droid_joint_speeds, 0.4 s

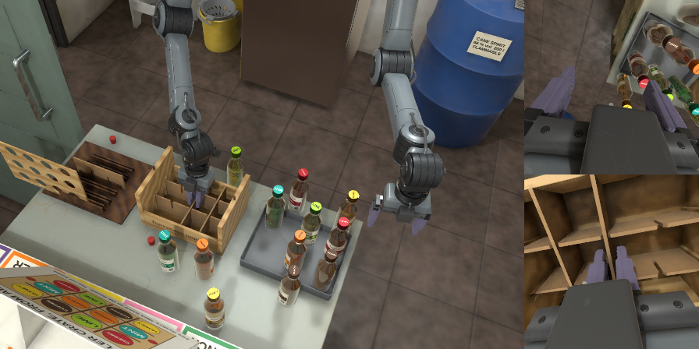R joints 9 15 -32 65 -20 -56 61, 436 -193 922, 17 -3 -99, -21 -98 0, 16. L joints 22 3 9 80 -1 -102 -8, 552 327 1164, 0 0 -100, 0 -100 0, 94. Torso joints 786. Base. Camera 1204 70 2134, -60 -6 -80, -18 98 6

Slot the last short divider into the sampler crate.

[-0.07, 0.02, 0.09, 0.21, -0.09, -0.15, 0.04, 0.84, 0.00, 0.00, 0.00, 0.00, 0.00, 0.00, 0.00, 0.00, 0.000, 0.000, 0.000, 0.000]
